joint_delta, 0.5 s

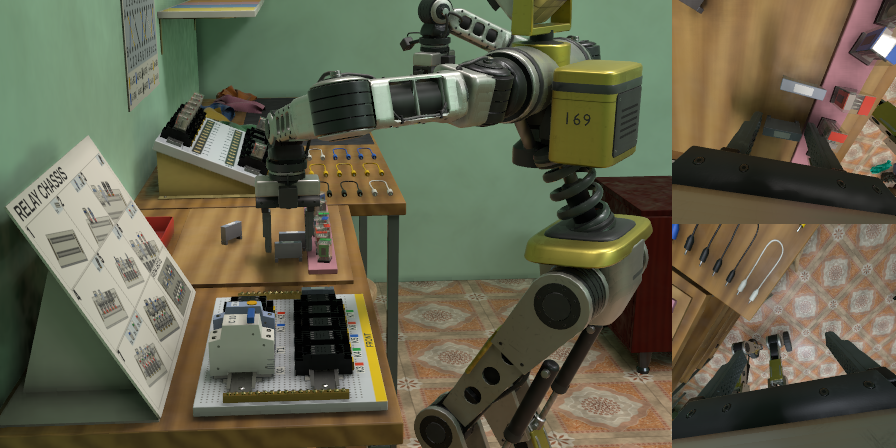R joints 82 56 -59 115 -84 113 -121, 384 -242 204, 0 0 -100, 0 -100 0, 110. L joints 102 79 -117 119 -96 76 -10, 351 346 37, 0 0 -100, -77 -64 0, 60. Torso joints 358. Base. Camera -574 1546 515, 54 -79 -28, -83 -56 -1

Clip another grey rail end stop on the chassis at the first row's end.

L500501501500500501504477 B500500500
